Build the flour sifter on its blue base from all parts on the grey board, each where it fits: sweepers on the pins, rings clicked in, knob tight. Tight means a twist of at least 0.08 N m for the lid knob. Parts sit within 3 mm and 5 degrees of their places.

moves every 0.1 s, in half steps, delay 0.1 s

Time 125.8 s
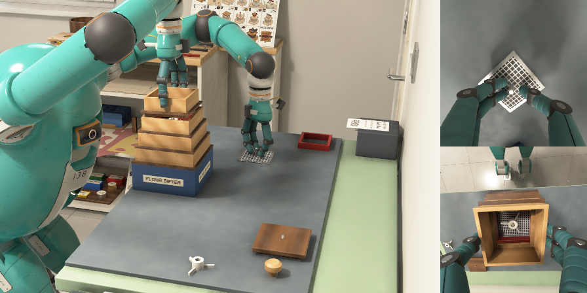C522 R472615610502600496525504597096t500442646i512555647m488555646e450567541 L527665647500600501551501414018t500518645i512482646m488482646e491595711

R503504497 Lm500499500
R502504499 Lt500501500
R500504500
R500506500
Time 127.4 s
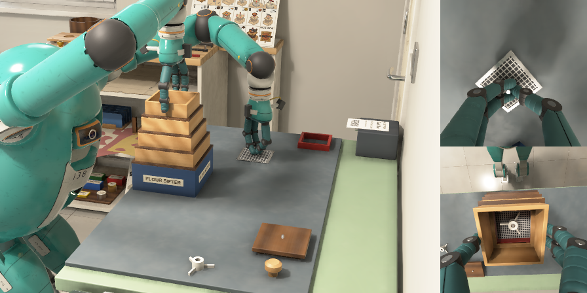C522 R472617609500600499525501597096t500442646i512555647m488555646e450569538 L527665647500600501551501414000t500504643i512496644m488497644e491595711

Lt500498499i500499500m500499499
Lt500499499m500499499
Lm500499500
Rt500524500i500480500m500479500
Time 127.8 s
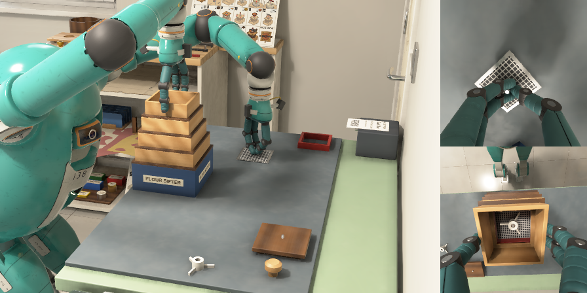C522 R472617609500600499525501597096t500442646i512555647m488555646e450569538 L527665647500600501551501414000t500504643i512495645m488496644e491595711

Rt500512501i500491501m500490501 L498488499
Rt500499500i500501500m500501500 L497468497
R500498500t500499500i500502500m500502500 L490448491
Rt500498500i500503500m500503500 L481434486
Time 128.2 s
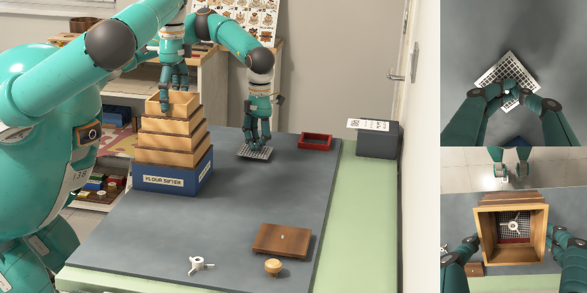C522 R472617609500600499525501597099t500440645i512556647m488556646e450569539 L526661647500600501551500414000t500504643i512495645m488495645e491594711

R500484500t500497500i500503500m500503500 L471422479
R498464499t500493500i500508500m500508500 L464412473
R501454484502496501500t500495500i500506500 L461408470499502502500e489452482
R509456455500490500500 L461406470e488450478
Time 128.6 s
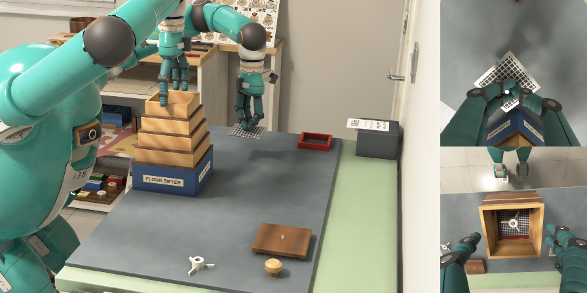C522 R472611609500600499524501597111t500434645i512562647m488562647e449568539 L520643642500600500551500414000t500504643i512495645m488495645e489587710

R514468425500484500500i500502500e474502453 L461408468e490458476
R518486403500478500500t500501500e469514435 L461408468
R519498391499476502500 L461408470
R519502385498476501500 L459406469
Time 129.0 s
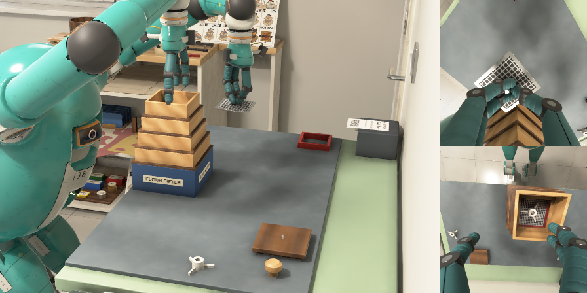C522 R476606592500600500511500599114t500434645i512565647m488565647e444568529 L511623635500600500550500414000t500504643i512495645m488495645e487578705

R520510389498476499500e458522436 L458412467
R519524391498476499500e451518438 L451418461
R517540399500476500500e456526443 L439442451
R517558405500478500500 L427474441502502501500
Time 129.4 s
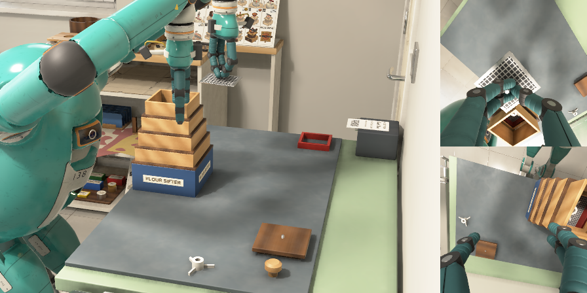C522 R480609568500600500493500600114t500434645i512565647m488565647e436574515 L501605628500600500551500414000t500504643i512495645m488495645e484569697

R518570409498478499500 L420498437
R517570413498480499500 L416506436
R514572415498480499500 L419510441e489478453
R514572415500480500500 L428508446e486480454
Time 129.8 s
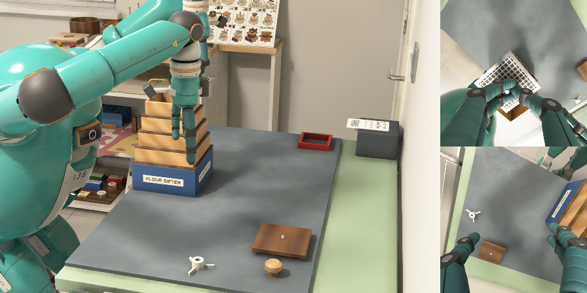C522 R484624549500600500478500597114t500434645i512565647m488565647e428583504 L484604614500600501550501413000t500504643i512495645m488495645e482564687

R515572413500480500500 L447506460e491488466
R515572413498480499500 L471506477e495494480
R516570415498480499500 L488502490
R516572415500480500500 L496502499
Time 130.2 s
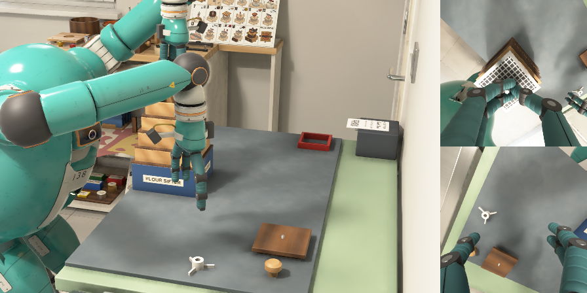C522 R487639531500600500463500593114t500434645i512565647m488565647e422591498 L475606607500600501550501413000t500504643i512495645m488495645e480561679

R515568419500482500500
R514562425499484498500
R510546445499488498500
R505526468500492500500
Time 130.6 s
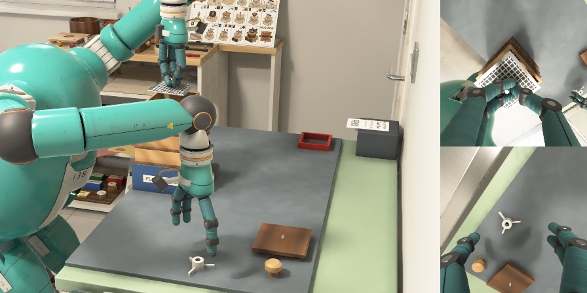C522 R491653514500600500452500587114t500434645i512565647m488565647e418597494 L475606607500600501550501413000t500504643i512495645m488495645e480561679

R503508488
R501502496
L500500500
hold
hold
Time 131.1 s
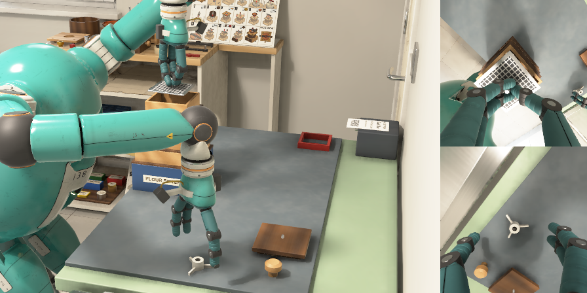C522 R491655511500600500449500586114t500434645i512565647m488565647e418599494 L475606607500600501550501413000t500504643i512495645m488495645e480561679

R500502500t500505500i500496499m500495500 L500502500496500499500
Rt500512500i500489499m500488500 L500504500491498495500
Rt500511500i500489500m500488500 L499506502488496492500
Rt500508500i500488500m500488500 L499508502486496490500
Rt500505500i500488500m500488500 L499506502486498490500
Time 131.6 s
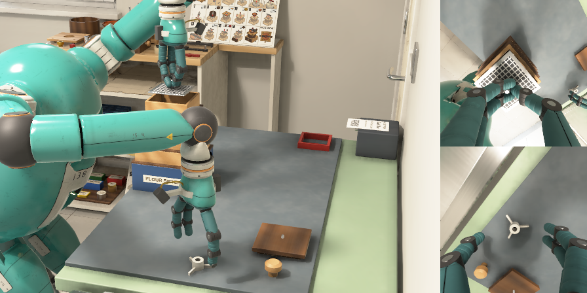C522 R491656511500600500450500586095t500444645i512556646m488555647e418599494 L475607607503600496551495414000t500504643i512495645m488495645e480561682

R500502500t500504500i500488500m500488500 L499504502490498493500
Rt500506500i500488500m500488500 L500508500
R500502500t500508500i500488500m500488500 L500512500
Rt500509500i500488500m500488500 L499510502
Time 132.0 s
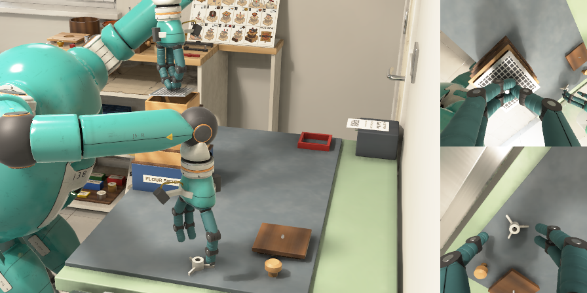C522 R491656511500600500450500586075t500449646i512542647m488541647e418599494 L475608607509599488552486416000t500504643i512495645m488495645e480561687

Rt500509500i500488500m500488500 L498504506
R499502502t500509500i500488500m500489500 L498502506502500501500
R500504500t500512500i500495500m500495500 L497502503503500503500
R500518500t500512500i500495500m500496500 L500506500508500507500
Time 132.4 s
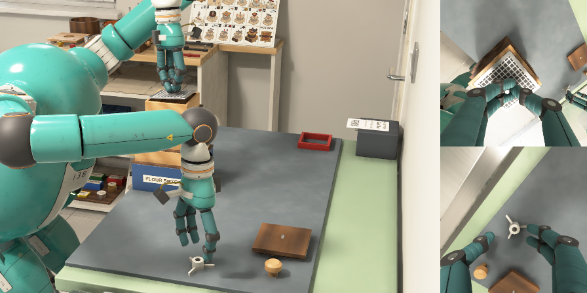C522 R491656511500600500450500586049t500460646i512528647m488527647e418599494 L474609608508599489552486416000t500504643i512495645m488495645e480561687

R502532499t500512500 L503510497512500508500
R502538499t500504499i500494499m500494499 L504512493514500508500
R502536499t500503500i500499500m500499500 L502512494511500505500
R502522501t500506499i500496499m500496499 L501520496508500502500
